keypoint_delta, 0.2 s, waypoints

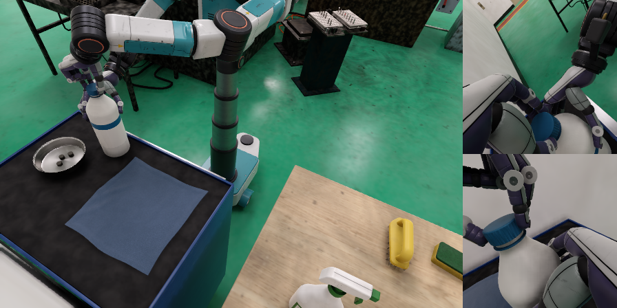R -358 561 641, 33 50 -80, -93 0 -38, 80, tips 15 0 123, 21 97 121, 4 93 123, -13 91 120, -28 92 103. L -356 468 639, 0 100 0, 82 0 -57, 31, tips 15 -22 121, 23 -68 123, 6 -69 122, -8 -29 64, -17 -31 56. Camera 779, 4 75 66, 100 -5 0

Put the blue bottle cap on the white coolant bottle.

R499500500487501494515501505t500531497i500490502m500489499r500495500l500500500 L500502500484500504519500499t501473491i498515496m500514495r499500499l501500501
